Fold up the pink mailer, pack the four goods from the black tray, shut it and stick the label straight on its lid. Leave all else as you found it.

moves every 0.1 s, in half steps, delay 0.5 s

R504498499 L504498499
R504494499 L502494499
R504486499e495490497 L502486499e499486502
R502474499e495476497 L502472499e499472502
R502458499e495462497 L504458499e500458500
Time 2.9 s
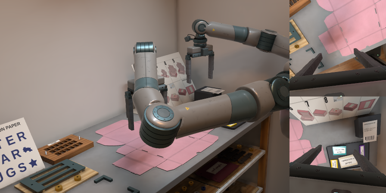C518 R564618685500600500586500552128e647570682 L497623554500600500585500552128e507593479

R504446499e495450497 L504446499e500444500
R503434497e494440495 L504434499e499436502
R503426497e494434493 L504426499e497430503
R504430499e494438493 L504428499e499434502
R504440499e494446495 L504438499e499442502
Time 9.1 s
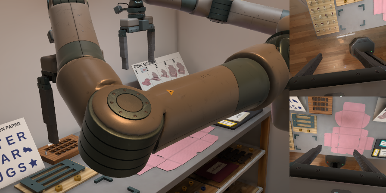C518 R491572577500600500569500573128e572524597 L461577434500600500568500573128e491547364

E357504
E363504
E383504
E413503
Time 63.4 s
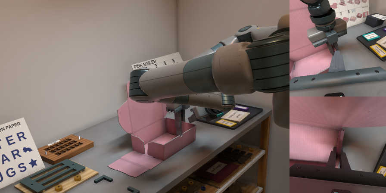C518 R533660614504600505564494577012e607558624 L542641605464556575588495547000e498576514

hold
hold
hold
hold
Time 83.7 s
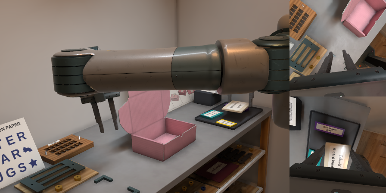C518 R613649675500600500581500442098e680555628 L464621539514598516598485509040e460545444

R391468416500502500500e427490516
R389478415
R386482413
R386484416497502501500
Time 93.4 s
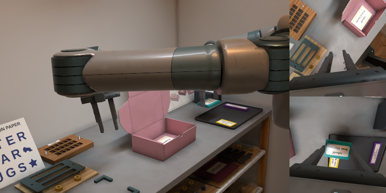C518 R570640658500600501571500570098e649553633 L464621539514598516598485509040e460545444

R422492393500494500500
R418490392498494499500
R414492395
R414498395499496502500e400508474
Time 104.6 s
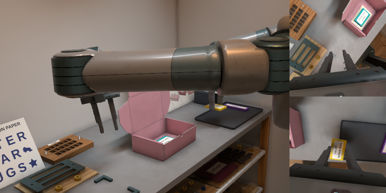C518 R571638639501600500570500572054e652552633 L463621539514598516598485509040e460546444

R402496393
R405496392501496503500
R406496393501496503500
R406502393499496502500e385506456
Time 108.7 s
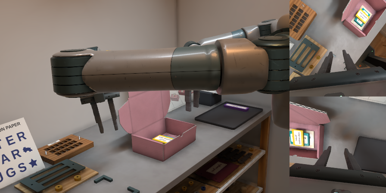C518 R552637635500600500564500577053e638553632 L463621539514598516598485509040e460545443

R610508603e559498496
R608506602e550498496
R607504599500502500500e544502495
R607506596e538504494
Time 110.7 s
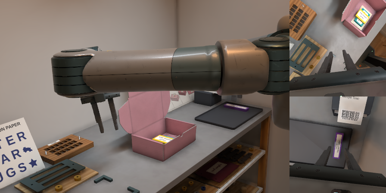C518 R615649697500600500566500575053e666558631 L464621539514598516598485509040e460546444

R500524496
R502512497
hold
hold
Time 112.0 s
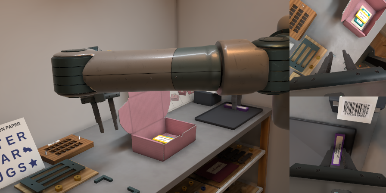C518 R615662697500600500566500575034e661565631 L464621539514598516598485509040e460546444

R502416497
R503430495
R501458494
hold
R499494497
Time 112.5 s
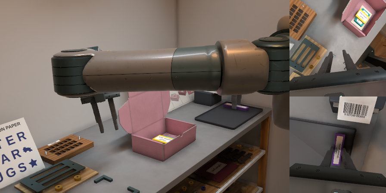C518 R614659697500600500566500575034e663562631 L464621539514598516598485509040e460546444

hold
hold
hold
hold
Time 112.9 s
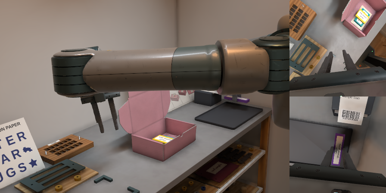C518 R615649696500600500566500575034e665558631 L464621539514598516598485509040e460546444

hold
hold
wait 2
R474478465500486500500
R446460436500474500500
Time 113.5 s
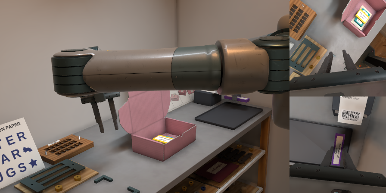C518 R615649697500600500566500575034e665558631 L464621539514598516598485509040e460546444

R421446412500462500500
R412448407500460500500e491476504
R405458404500458500500e479480504
R401472402500456500500e461486508
R399478398498454499500
R400482396498454499500
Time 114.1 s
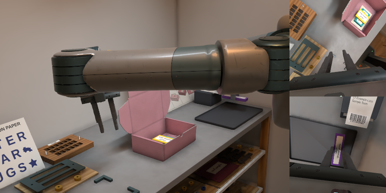C518 R608645689500600500557500582034e668555631 L464621539514598516598485509040e460546444

R401482394497454501500
R401484394499456502500
R402484393499456502500e431496505
R404486394500456500500
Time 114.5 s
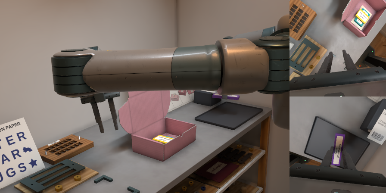C518 R592639674500600501535499594034e664552632 L464621539514598516598485509040e460545444

R404488396500454500500
R404490396498454499500
R404490396499454502500
R405492392499456502500e404498492
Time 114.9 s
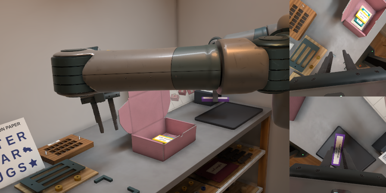C518 R575637657500600500510500599034e656552633 L464621539514598516598485509040e460545444

R408494394499456502500e401498488
R407494396499456502500
R406496397500456500500
R403496395500454500500
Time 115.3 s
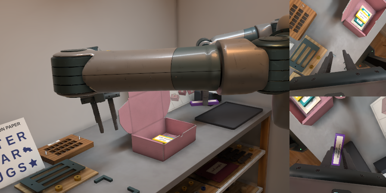C518 R559635640500600500484500599034e643552633 L464621539514598516598485509040e460545444

R404498394500454500500
R406500393499454502500e386508462
R409502392499456502500e391508458
R413508394499456502500e394512452
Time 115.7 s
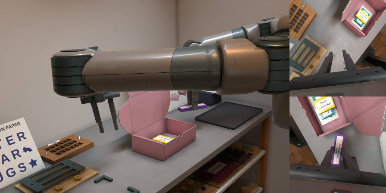C518 R544635623500600500460500592034e627552631 L464621539514598516598485509040e460545444

R417534406499460502500e400526449
R426560422501466503500
R450574449
R475572475501490503500
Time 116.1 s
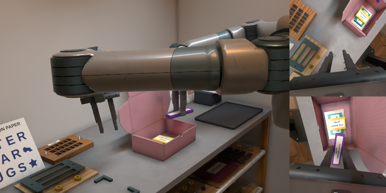C518 R528635606500600500437500578034e609553625 L463621539514598516598485509040e460545444

R492560493
R503552499
R503536499500500500500
R503524499
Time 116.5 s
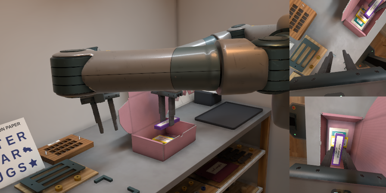C518 R515643592500600500423500564034e595558617 L463621539514598516598485509040e460545443

hold
R503504499500500500516
hold
hold
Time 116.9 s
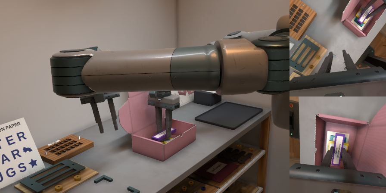C518 R514652591500600500422500563034e593564615 L464621539514598516598485509040e460545443

hold
R503496499
R504478500
R504452500
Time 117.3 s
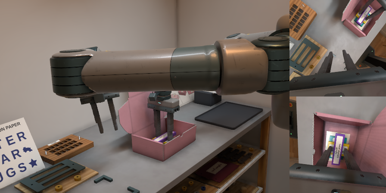C518 R514654591500600500422500563050e593565615 L463621539514598516598485509040e460545443

R505412498e501450510
R507382499e504432514 L505496503499502502500
R524376518493500505500e535434531 L514486519498514503500
R547386540483500509490e578448548 L525478541494530506500
R566400562477500512500 L532470561492542507500
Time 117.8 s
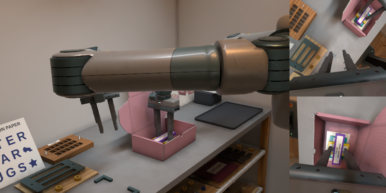C518 R514651591500600500422500563050e593563615 L463621539514598516598485509040e460545443

R574408578473502515500 L535468572489546508500
R571418586471502516500 L535468570491546509500
R561422591471502516500 L532466566491548509500
R551430602471500516500 L532466561492548507500
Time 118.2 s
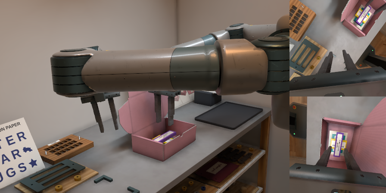C518 R516633593498600497422500563047e599553620 L464620541514598514599486503040e461545447

R540440614473500515500 L533468564492548507500
R522454625473502515500 L531470568491546509500
R501464626473502515500e497508498 L525472574491546509500
R475478614476502514500e451510489 L505480578492540507500e553484614
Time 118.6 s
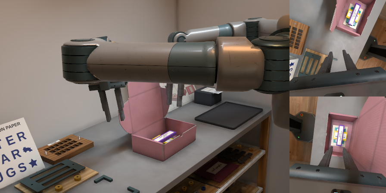C518 R528619607489598481423503563040e620549629 L470615553512599505597490477040e463541464

R453492597479502513500e416508478 L485488581494534506500
R445500575485500510500e398512469 L471494573495526504500
R460504544492500507500e418510475 L476498546498516503500
R479500518
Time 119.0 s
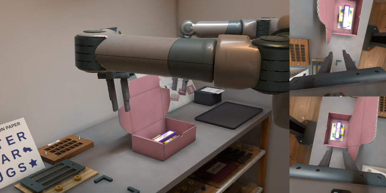C518 R532610627481592466422507563040e629551631 L475610564508600497588491452040e469538481

L496498503
hold
hold
R492534486 L502520497
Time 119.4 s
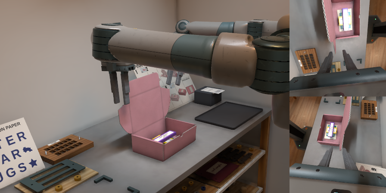C518 R524610641475586456422509562040e616552628 L472608577505600492578491439040e478537497

R484568475 L505544496502500501500
R483588465 L508564493
R483578465 L509566491
R490548474 L508546493
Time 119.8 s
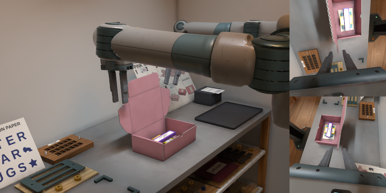C518 R524610642474586456422508562040e615552628 L471608578504600492578492438040e478537498

R495524484
hold
R502500497502502501490 L502500497500500500490
hold
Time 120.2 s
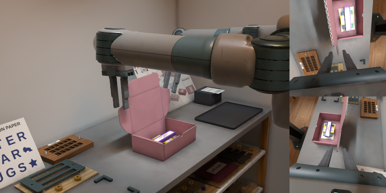C518 R521622638474586456422508562040e614559626 L472617578504600493578492438040e477542497

hold
R502498497500500500500
hold
R502496497500500500471 L502498497500500500470
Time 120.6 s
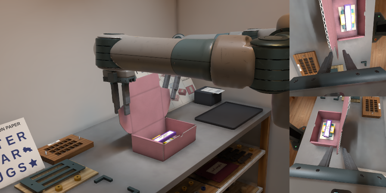C518 R521625636474586456422508562030e614561626 L473620577504600493578492438030e477544497

hold
hold
hold
R501496494502508501500 L505498496499492502500
R506498490502524501500e536496513 L509496491501476503500
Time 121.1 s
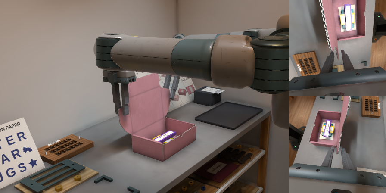C518 R521625637474586457422508563015e615561626 L473620577504600492578492438015e477544497

R511498484504538500500 L516496488500462504500
R516498479504546500500 L519494486500454504500
R517498477504548500500 L522494485500450504500
R518500476503550502500 L522494485500450504500
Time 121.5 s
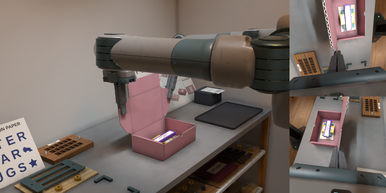C518 R521625637474586457423508563002e615561626 L473620577504600492579492439002e477544497

R516500475503550502500 L524494486500450504500
R517500473505550503500 L524494486503450504500
R516500472504548505500 L526496487503448504500e496486491
R514500471504548505500 L526498487504448505500
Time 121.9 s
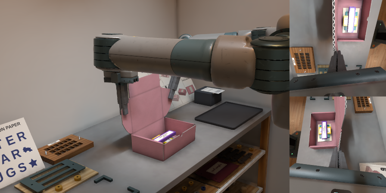C518 R523625634464587467440506580002e628560630 L475620575503600493591494458002e476544494

R514502471504548505500 L527498488506448506500
R512504470506550506500 L527500488506450506500
R510506469505550507500 L528502491509450505500
R510506469504548509500 L527502492510450506500
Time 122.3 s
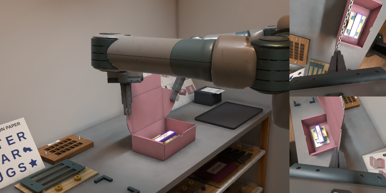C518 R525625631454587481465502594002e640558632 L479620574501600495599498485002e474543492

R510508469506548510500 L528502495510450506500
R510506469505546512500e497524496 L528500495512452507500e497496494
R509506471505548512500e490530494 L528502495513452505500e499496493
R507506474504546514500e483536493 L528502495515452506500
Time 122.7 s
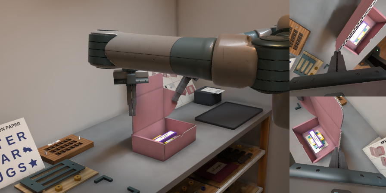C518 R527625626448585498493498600002e647558633 L484620572498600498599502514002e473540489

R504508477505548516500 L530504496517452507500
R501510478504546518500 L530504496519452506500
R503512479505546519500 L528504499521454507500
R504514480504546521500 L527506501524454506500
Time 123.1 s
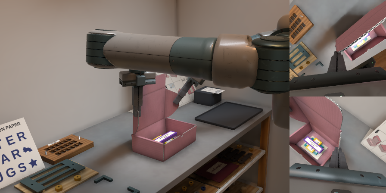C518 R528626622443581515520496598002e648561632 L488621572493600503591505541002e472540488

R507520479507542524500 L528510499526460510500
R512528479513536530500 L529516493530466517500
R516534479518526533500e499584470 L527522488533476523500
R517538482525518537500 L528526483535484528500
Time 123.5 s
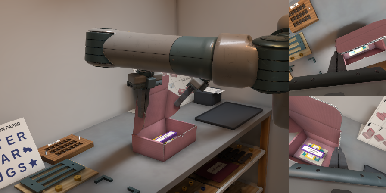C518 R528627618442574532546497589002e645570630 L493622572486599510576505564002e472539487

R518540485528510536500e507560474 L525532480535492531500e503534506
R517540489530506537500e530586459 L522534478533496535500
R516538493528504532500e530580459 L520534481531500531500
R514534496524504527500e527576460 L518528485525500525500
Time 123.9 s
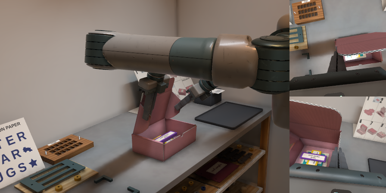C518 R529630614438562549563502578002e643582626 L497625572473594520562501579002e472541487

R513526498517504519500 L523510483517502519522
R510518499510504510500 L535482474509502512500
R505512498506504506500 L532454456502510505500
L511434435493522501500e468442446
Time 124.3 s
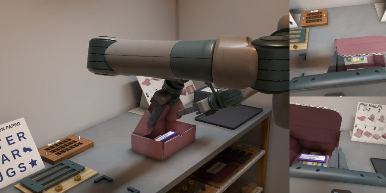C518 R531636611428538558564504576002e648595621 L500631569454581536559498581002e473548490

R503506499 L483428428486534497509e452412402
L466430438482542492500
L462434458480544491505
L468432480478544490500
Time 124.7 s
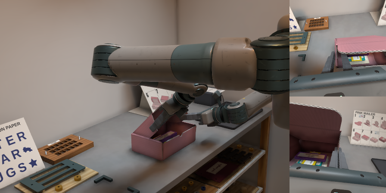C518 R533639611426525562565504576002e650602617 L505630565448574543561497579024e475551492

L477430496478544490505
L486428504477546492500
L491430509479546493505e503420449
L495434513479546493500e510426469
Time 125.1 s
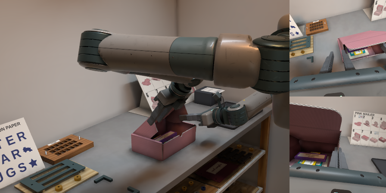C518 R533639611426524562565504576002e650602616 L501619555459579546576502565038e467536475

L502446522480544496504
L511462534479544497500
L522476542478546499505
L527486550477546501500
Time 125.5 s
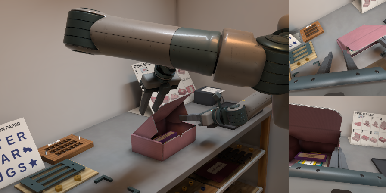C518 R533639611426524562565504576002e650602616 L497608555474586544590505543048e465522463

L531492552477546503505
L534496551477546503500
L534498551479546504504
L533498552479546504500
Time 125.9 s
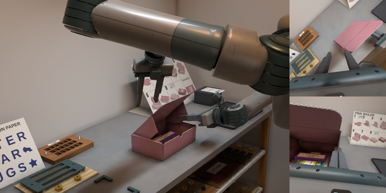C518 R533639611426524563565504576002e650602616 L498601560487592538598507518057e468514464

L534500553480544507505
L536504554479544509500e544508593
L540506556481544510505e550506594
L540510559482546513500
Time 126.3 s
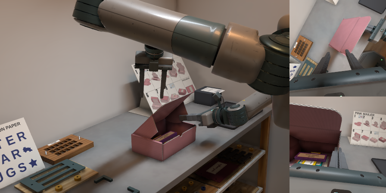C518 R533639611426524562565504576002e650602616 L503600569494596528599509491066e472512476

L540512559483546514504
L542512560483546514500
L535508549487536511505
L523504529491522509500
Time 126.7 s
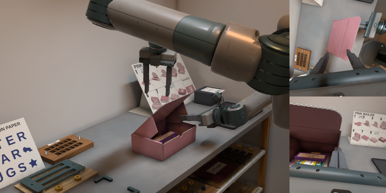C518 R533639611426524562565504576002e650602616 L509600578496598517593510465076e479513490

hold
hold
L497498496
hold
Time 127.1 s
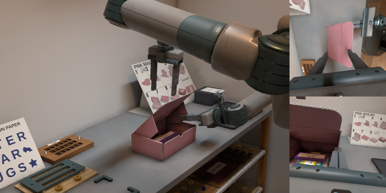C518 R533639611426524562565504576002e650602616 L515602588492599509580511442085e488516505

hold
L501498498
L501500498
L499512497501502498500
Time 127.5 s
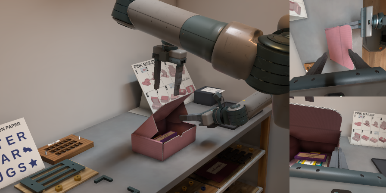C518 R533639611426524562565504576002e650602616 L516603590490599507578512438085e491516508

L500526496
L508538490e497520505
L515546485
L521560482
L521576482
